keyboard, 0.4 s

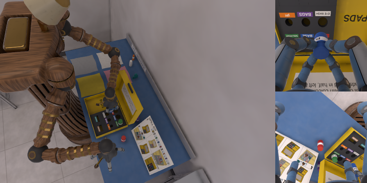R -68 1253 190, 0 100 0, -24 0 97, 195, tips 0 -110 179, 109 0 179, 0 109 179, -109 0 179. L -86 1389 612, -1 100 1, -93 -1 37, 31, tips 0 26 178, 26 0 178, 0 -25 179, -25 0 179. Base. Camera 2392, 10 86 49, 99 -11 0

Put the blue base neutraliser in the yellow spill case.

L> d55 f27 s27 x15
